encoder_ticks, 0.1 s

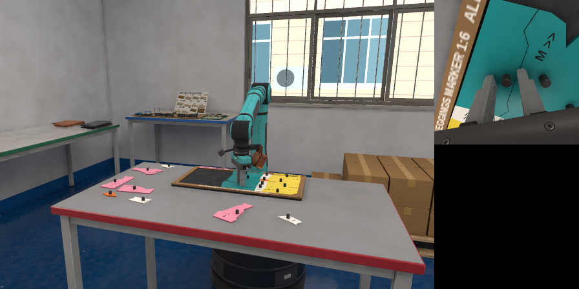R joints -3 -7 115 0 73 -124, 570 24 28, -1 0 -100, -80 -59 0, 28. Base. Camera 1852 340 477, -93 -31 -21, -31 95 0
2017,1969,3351,2048,2875,639,28,0,0,2048

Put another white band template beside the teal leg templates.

2019,1965,3337,2048,2892,638,28,0,0,2048
